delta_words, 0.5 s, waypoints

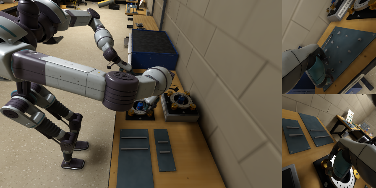R 116 692 618, 0 100 -1, -79 -1 -62, 0, tips 24 43 133, 28 70 136, 9 56 79. L -63 708 1034, 8 94 33, -99 5 9, 9, tips 24 -37 134, 26 -79 136, 9 -54 93. Base. Camera 1554, 6 66 75, 100 -8 0

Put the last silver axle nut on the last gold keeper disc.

R right 0 tipaway 0 open 1t501509496i502491495m500500500 L right 3 down 34 away 11 close 1t500500500i500500500m500500500 B500500500
